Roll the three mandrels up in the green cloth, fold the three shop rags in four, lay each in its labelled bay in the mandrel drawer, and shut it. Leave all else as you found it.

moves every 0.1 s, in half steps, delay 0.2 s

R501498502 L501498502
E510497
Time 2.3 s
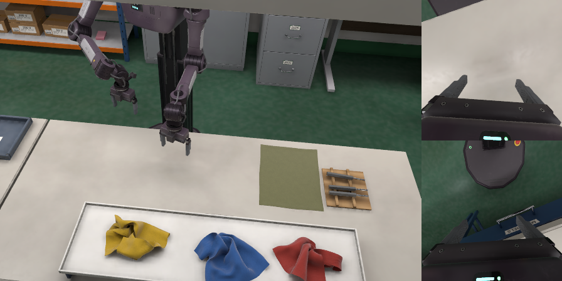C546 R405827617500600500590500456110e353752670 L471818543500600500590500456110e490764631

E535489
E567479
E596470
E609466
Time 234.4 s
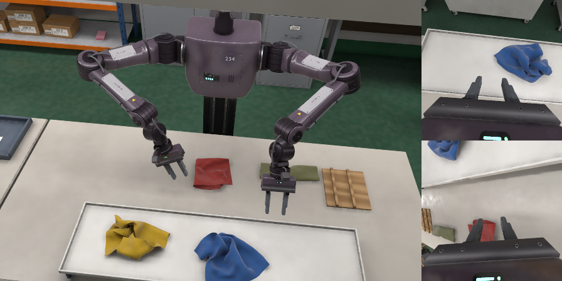C546 R478796484538588473408540501040e397714550 L562783438495582443400500509045e621700522

R498476416483502514500e537482452
R504484413483498514500
R508494415483496516504
R509498413483496516500
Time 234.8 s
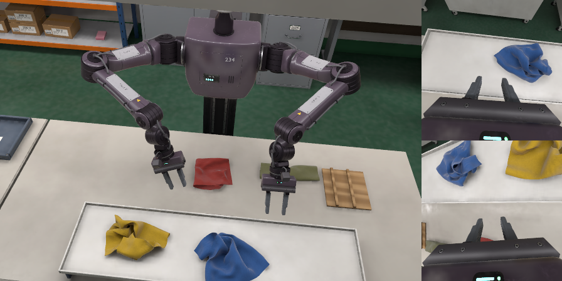C546 R478791467530588463405531498044e405709540 L562782438495582443400500509045e621701522

R511498412483494514504
R511498412483494514500
R509498413483496516503e564498454
R507498411483496516500e568500455
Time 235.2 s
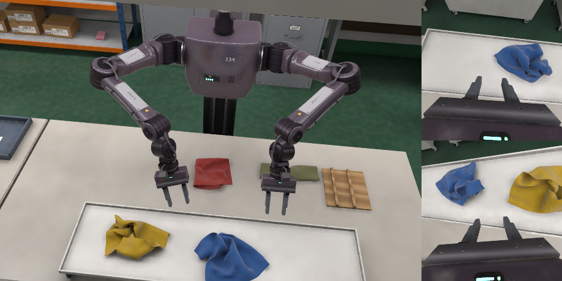C546 R480790447522586454402520491052e416709530 L562783438495582443400500509045e621701522

R509496409483494514504e568508459
R509498411483494514500e571514461
R508500423485496514500
R506500441487496509500
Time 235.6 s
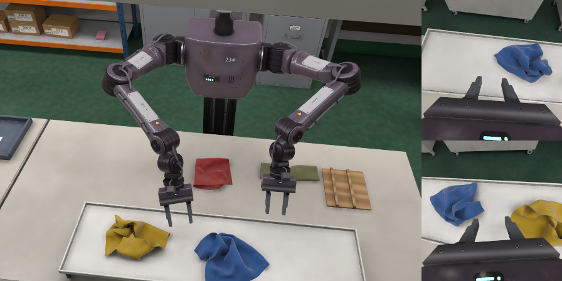C546 R483790424514582444401506484059e431709521 L562783438495582443400500509045e621701522

R502502464493498507500
R499498486496500502500
R498500502498500500504
hold
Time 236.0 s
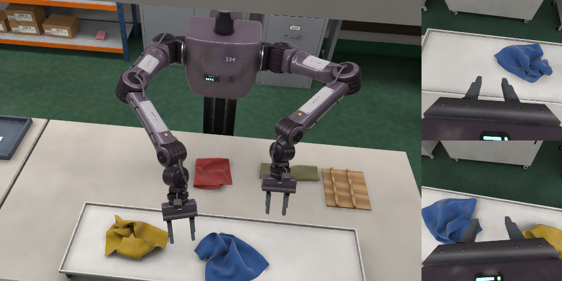C546 R484790414510579440402500483059e439711518 L562783438495582443400500509045e621700522

hold
hold
R498498502500500500504
R498498502500500500497
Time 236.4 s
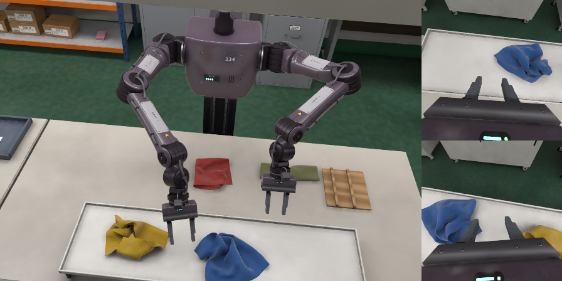C546 R484790414510579439402500483063e438711518 L562783438495582443400500509045e621700522

hold
hold
R498498504500500500507
hold
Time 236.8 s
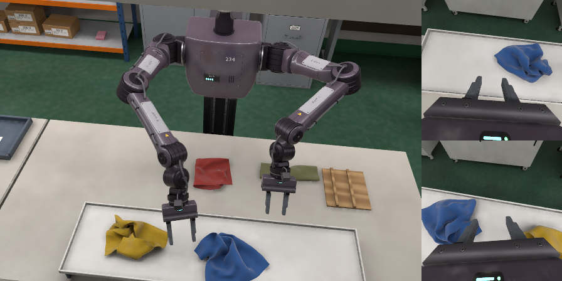C546 R484790414510579439402500483063e438711518 L562783438495582443400500509045e621700522

R496498504
R494498505
hold
hold
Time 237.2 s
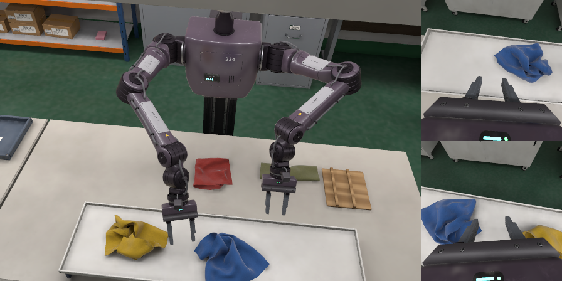C546 R483790414510579439402499483060e438711518 L562783438495582443400500509045e621700522

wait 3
R505500506500502500497 L495500494498494500500
R511504507502506500491 L493504487498486500503
R519508508502508500500 L488510477498478498500
R523508508502510500485 L485512469496472498497
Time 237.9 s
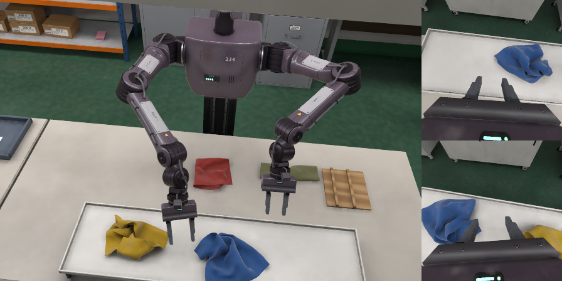C546 R484790415510579440401499484060e439712517 L562783437497581442400500505045e618701520

R525508510504512500500 L485512467496470498500
R525506510504512500494 L487512469496470498492
R525508510502512500500 L487512469496470498500
R523512510502512502500 L489512469496470498491
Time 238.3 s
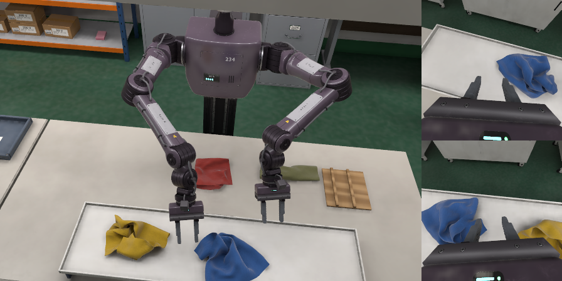C546 R490793416504581441400500493039e445713516 L559787428512580441402501482048e606703512

R517514508502508502500 L487512469496470498500
R513512507502504500500 L485512469494470499500
R509510505 L485514471494470499500
R509510505500502500503 L487516473496472498500
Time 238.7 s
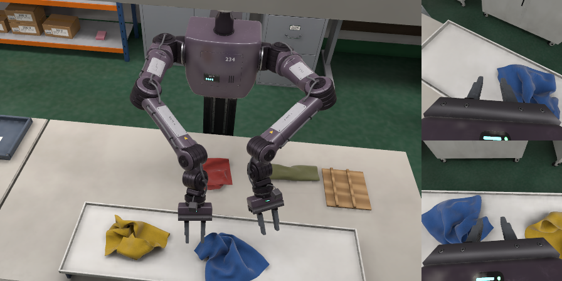C546 R495796417500582442400499499039e451715514 L556789422524578443407501462039e591707505

R509512505 L489518475498480498500
R509514505 L494520477498490500503
R507514505500500500497 L496522476
R506514503 L498524476
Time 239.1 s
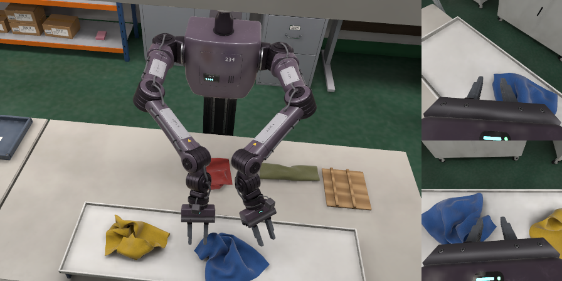C546 R497799418500582443400500500042e453717514 L554794415535577446416500446039e577714503

R504516504 L496526476
R504516504 L498528478500500500503
R506514503500500500505 L498526476500500500496
R504514504 L498524476
